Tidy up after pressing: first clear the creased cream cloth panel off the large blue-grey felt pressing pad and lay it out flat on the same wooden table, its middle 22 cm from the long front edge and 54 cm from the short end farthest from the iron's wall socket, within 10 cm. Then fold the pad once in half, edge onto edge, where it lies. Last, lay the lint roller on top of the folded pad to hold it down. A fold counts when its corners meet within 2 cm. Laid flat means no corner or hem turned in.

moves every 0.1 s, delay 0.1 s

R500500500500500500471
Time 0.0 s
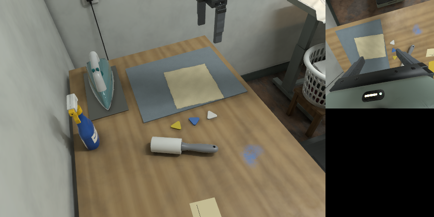C547 R527602431500600500531500405110e552535428

R498500498500495500500
R494500494500488500460
R490500491500482500460
R489500491500481500487
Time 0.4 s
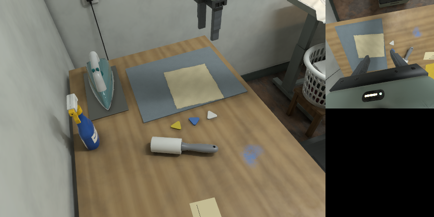C547 R525602429500600500544500410062e550535427

R491500492500482500500
R493500493500484500500
R495500495500489500500
hold
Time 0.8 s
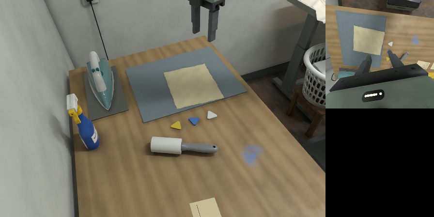C547 R522602426500600500562500422058e547535424

hold
hold
R500502500
R500506500e500507501
R500513500e500513501
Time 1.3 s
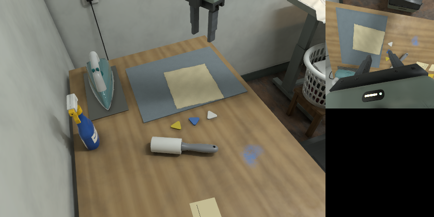C547 R522602425500600500564500423058e547536424

R500520500e500519500
R500526500e500523500
R500530500e500524500
R500530500e500523500
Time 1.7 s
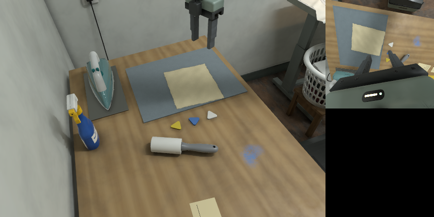C547 R522609425500600500564500423058e547542424

R500530500e500523500
R500529500e500523500
R500530500e500523500
R500530500e500523500
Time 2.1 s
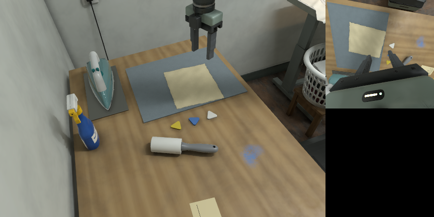C547 R522619425500600500564500423058e547552424

R500530500e500523500
R500529500e500523500
R500529500e500523500
R500529500e500523500
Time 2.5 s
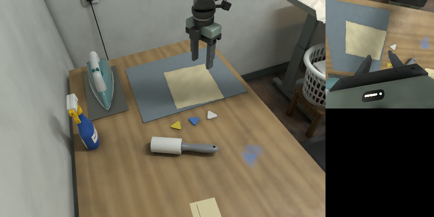C547 R522630425500600500564500423058e547565424

R500527500e500523500
R500522500e500522500
R500514500e500514500
hold
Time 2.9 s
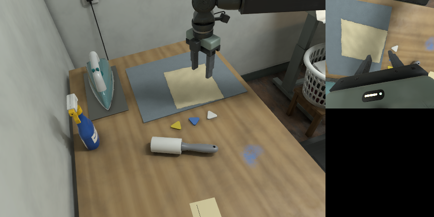C547 R522639425500600500564500423058e547572424

hold
hold
hold
R500500500500511500500
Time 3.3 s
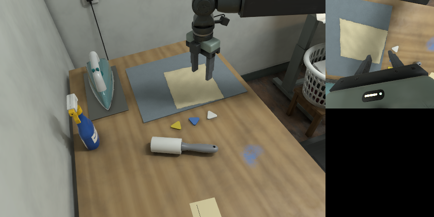C547 R522640425500600500564500423058e547573424

R500500500500523500500
R500500500500537500500
R500500500500548500500
R500500500500554500500
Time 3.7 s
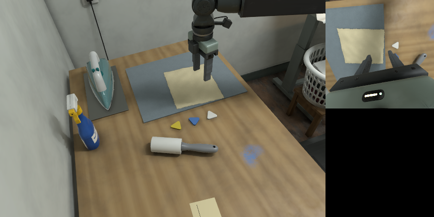C547 R522640425500600500529500404058e546573424

R500500500500554500500
R500500500500554500500
R500500500500554500500
R500500500500553500500
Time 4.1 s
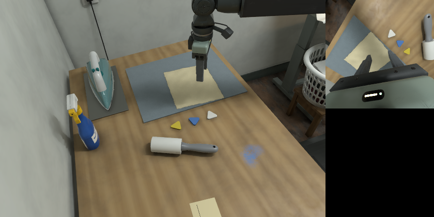C547 R522640425500600500463500407058e546573424

R500500500500549500500
R500500500500542500500
R500500500500534501500
R500500500500524501500
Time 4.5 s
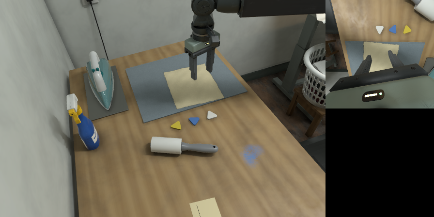C547 R521640425500600500412501453058e546573424

R501500500500516500500
R500500500500508500500
R500500500500503500500
hold
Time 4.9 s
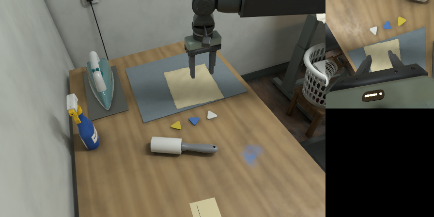C547 R522640425500600500403500478058e547573424

hold
R498500500
R496500499
hold
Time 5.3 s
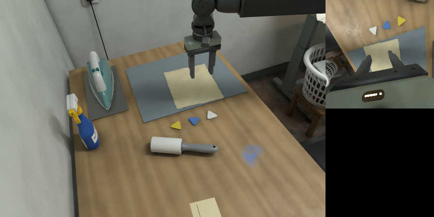C547 R521640425500600500403500478058e546573424

hold
R500500500
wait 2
R500504500e500504500
R500510500e500510500
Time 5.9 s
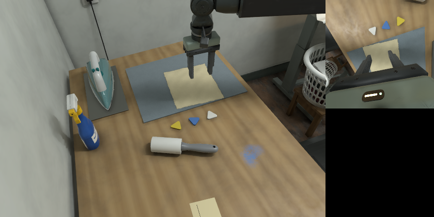C547 R520641425500600500403500478058e545574424

R500518500e500517500
R500524500e500522500
R500529500e500524500
R500529500e500523500
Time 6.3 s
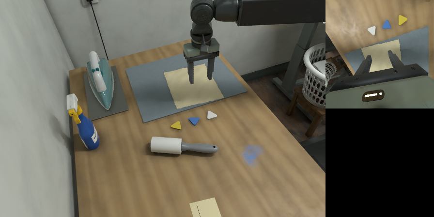C547 R520649425500600500403500478058e545582424

R500529500e500523500
R500529500e500523500
R500529500e500523500
R500530500e500523500
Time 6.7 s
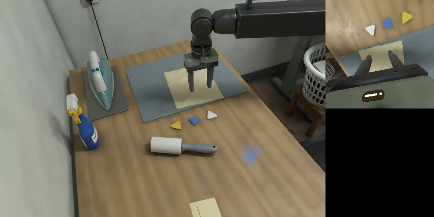C547 R520659425500600500403500478058e545592424

R500530500e500523500
R500529500e500523500
R500527500e500523500
R500521500e500522500
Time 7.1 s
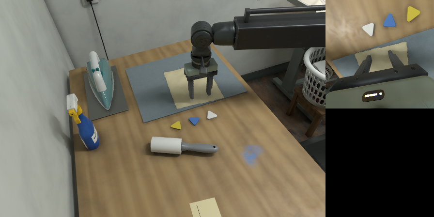C547 R520668425500600500403500478058e545600424

R500513500e500513500
hold
hold
hold
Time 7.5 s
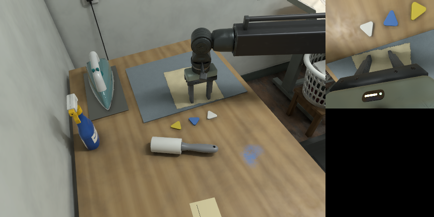C547 R520673425500600500403500478058e545606424

hold
hold
hold
R500501500
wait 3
R500501500500500500490
R500501500500500500490
R500501500500500500490
hold
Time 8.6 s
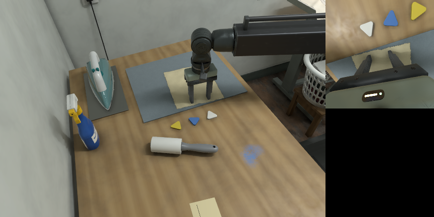C547 R520673425500600500403500478058e545606424

hold
R500501500500500500490
R500501500500500500490
R499501500500500500490
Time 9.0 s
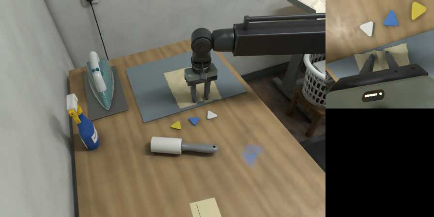C547 R521673425500600500403500478040e546606424

R499501500500500500490
R499501500500500500490
hold
R500501500500500500490
R500501500500500500490
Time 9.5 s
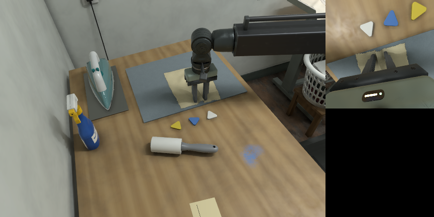C547 R521673425500600500403500478031e546606423

R499501500500500500490
R499501500500500500490
R499501500500500500490
R499501500500500500490
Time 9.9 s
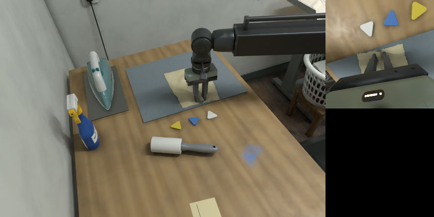C547 R521673425500600500403500478021e546606423

R499501500500500500493
R499501500500500500493
R499501500500500500493
R499501500500500500494
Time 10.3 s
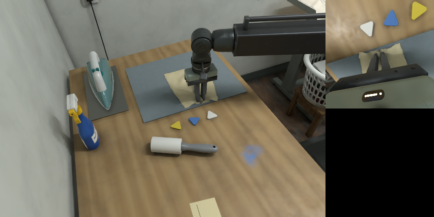C547 R521673425500600500403500478012e545606423

R499501500500500500494
R499501500500500500494
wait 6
R500500499492500499500
R500498499484499497500
R501495498479499496500
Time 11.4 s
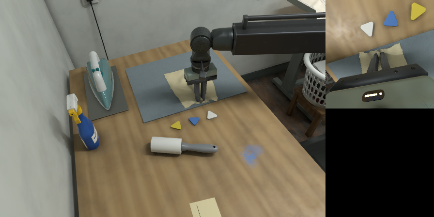C547 R521672425502600491403500477011e544606429

R503491496480498495500
R505487496480497495500
R507485495481496496500
R514488492487492497500
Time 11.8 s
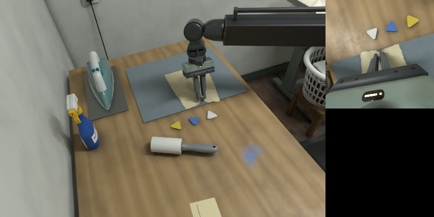C547 R522669424509594467403500474011e541606440

R520494488494488498500
R519498487498489499500
R514499489500493499500
R507500494
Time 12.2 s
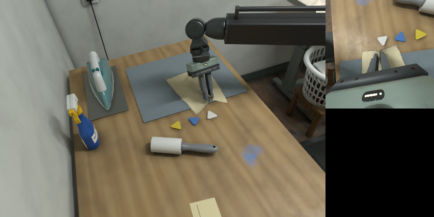C547 R529667419516591461408500461011e543606442

hold
hold
R501500499
R504500492
R507500483
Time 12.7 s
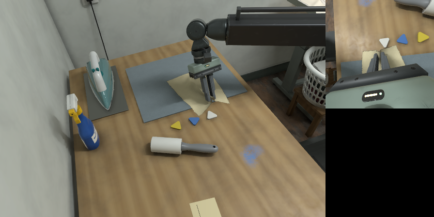C547 R530667418517591462408500460011e544606440

R512500472500499500500
R516500466500498500500
R520499463499497500500
R522499463499496500500
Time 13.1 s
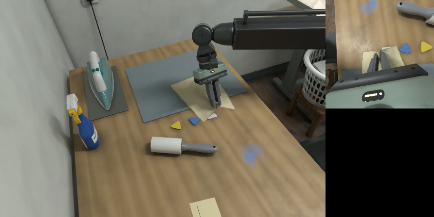C547 R536667406518591462409500458011e550606428

R522499463
R521500463500498500500
R520499463
R519499462
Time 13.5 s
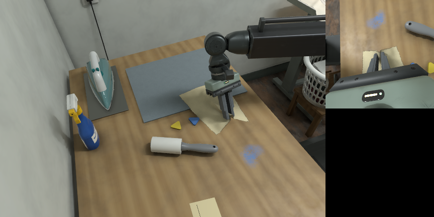C547 R546667391519591463411500455011e559606414

R518499461
R516499460500501500500
R515499460500502500500
R515499460499503500500
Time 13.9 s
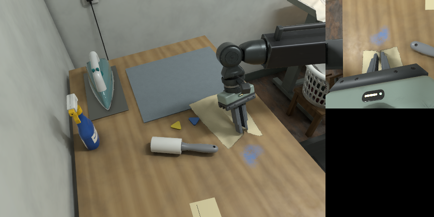C547 R552667377519591463411500455011e565606403

R514500460499503500500
R513500460499503500500
R512500460499503500500
R512499460500504500500
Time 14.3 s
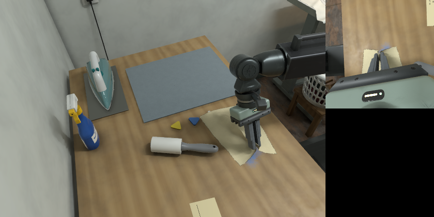C547 R559667358517591462409500459009e573606387

R511502462503503501500
R509506468506502502500
R507509477511501504500
R505511485515501506500
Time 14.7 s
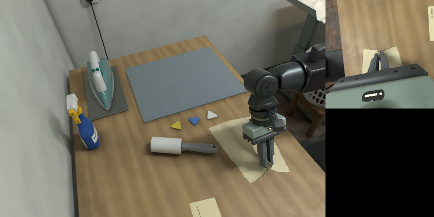C547 R563668345514593465407500462009e578606375

R503511490517501507500
R502508493518501507500
R501505496517500506500
R500502497514500505500
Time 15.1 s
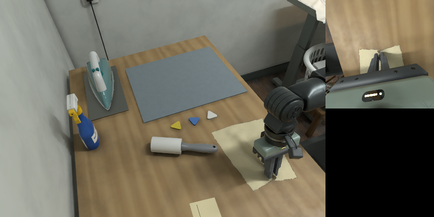C547 R565672340504599490407500464009e586606355

R500500499508500503500
hold
hold
hold
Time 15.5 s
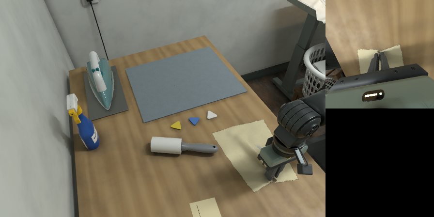C547 R565673340500600500407500464009e588606350

hold
R500502500
R500504500
R500504500
hold
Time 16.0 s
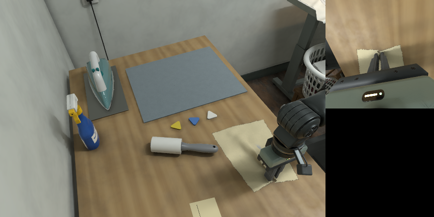C547 R565674340500600500407500463009e588607351

hold
hold
R501500498500500500531
R501500496500500500540
R502500493500500500540
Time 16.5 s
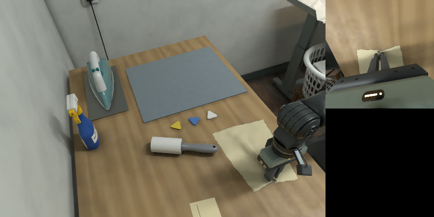C547 R565674340500600500407500464009e588607350

R503500490500500500540
R504500488500500500540
R504500487500500500531
R503500487
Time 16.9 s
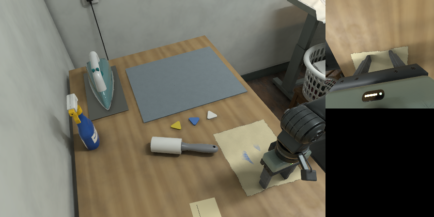C547 R567674335500600500407500464079e589607346

R503500487
R503500489
R502500492
R501500495
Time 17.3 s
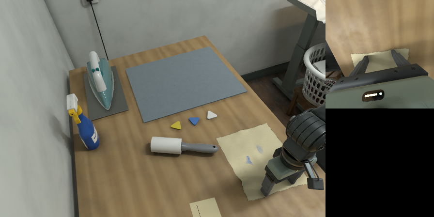C547 R568674331500600500407500464080e590607342

hold
hold
hold
R500498500
R500491500e500491501
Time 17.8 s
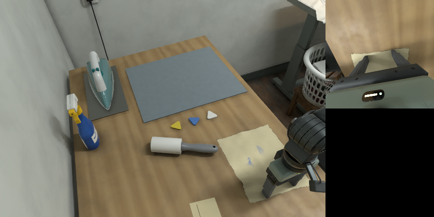C547 R568674330500600500407500464080e590607342

R500482500e500483500
R500475500e500478500
R500471500e500476500
R500470500e500476500
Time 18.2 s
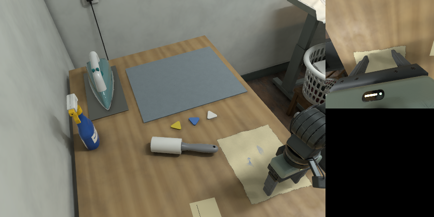C547 R568667330500600500407500464081e590598342

R500470500e500477500
R500475500e500477500
R500483500e500484500
hold
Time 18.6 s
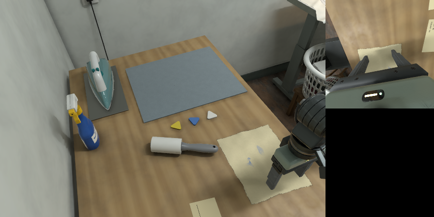C547 R568658330500600500407500464081e590591342

hold
R500501502
R499500511
R496500523
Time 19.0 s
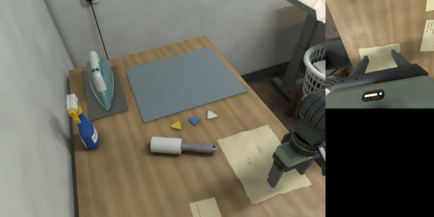C547 R568656331500600500407500464081e590589344

R494500539
R492500550500501500500
R492500556
R491500557500501500504
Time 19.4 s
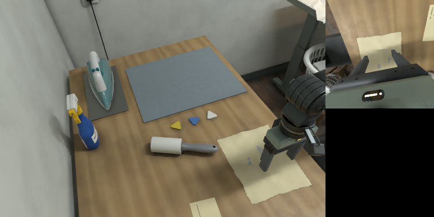C547 R565656348500600500407500464081e588589360

R491500556
R491500556
R492500555501501500500
R492500556
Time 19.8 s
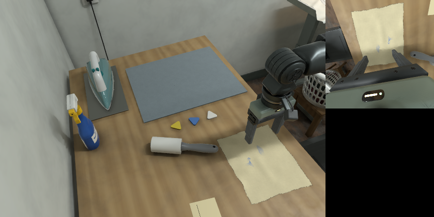C547 R561656371500600499406500465085e585589380

R491500557
R491500557
R491500556501501500503
R491500555
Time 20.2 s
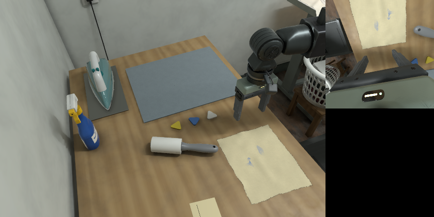C547 R557656391500600499406500466085e582589395

R491500556501501500500
R491500556
R491500556501501500496
R491500556
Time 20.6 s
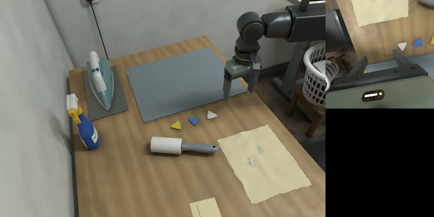C547 R553656414500600499406500467088e578589414

R492500556
R492500556501501501506
R491500556
R491500555500501500500
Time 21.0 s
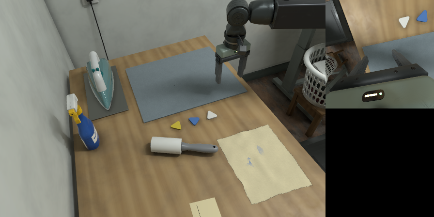C547 R548656441500600500405500468084e573589439

R491500553
R492500550501501500500
R494500543
R495500535
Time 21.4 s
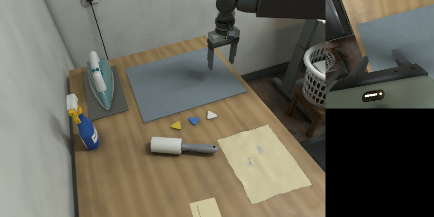C547 R545656460500600499405500469084e569589454

R496500525
R497500516
R499500508
hold
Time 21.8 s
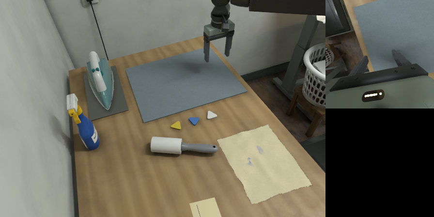C547 R543656471500600500405500469084e566589463

hold
hold
R500502500
R500509500e500509500
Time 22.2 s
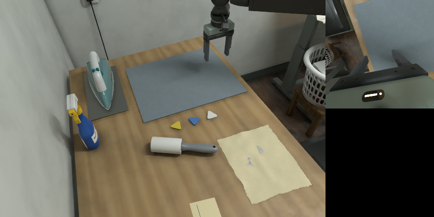C547 R543656472500600500405500469084e567589464

R500518500e500517500
R500525500e500523500
R500528500e500524500
R500528500e500523500
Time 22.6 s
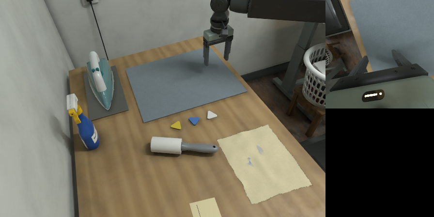C547 R543664472500600500405500469084e567595464

R500526500e500523500
R500521500e500521500
hold
hold
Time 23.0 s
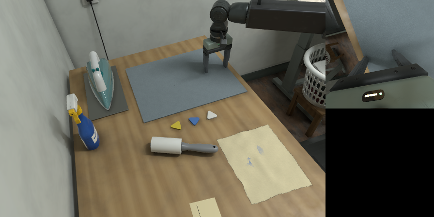C547 R543673472500600500405500469084e566606464

hold
R500500500
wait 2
R500501500
hold
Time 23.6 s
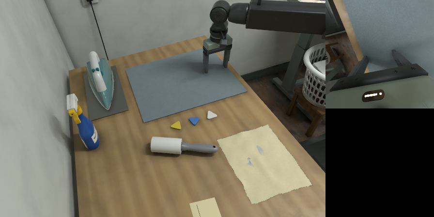C547 R543673472500600500405500469084e567606464

R500501500
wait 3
R500502500
hold
hold
